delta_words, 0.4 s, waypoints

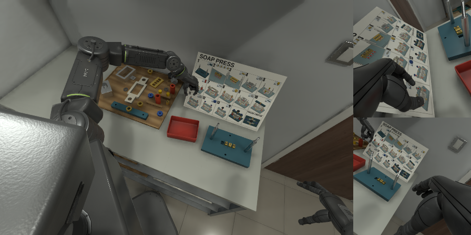R 375 502 52, -21 96 19, 31 -12 94, 81, tips 13 -10 103, 18 89 104, 3 90 105, -11 90 102, -24 88 86. L 94 618 553, 1 99 -12, -100 0 -7, 14, tips 13 -20 105, 13 -59 105, 5 -36 62, -8 -34 56, -18 -33 50. Base. Camera 753, 3 83 55, 100 -4 0

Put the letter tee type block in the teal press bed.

R right 0t500500500 L left 114 down 74 away 41 tipnear 3 cw 23 close 1t500500500i500500500m499500500r499500500l500500500 B500500500
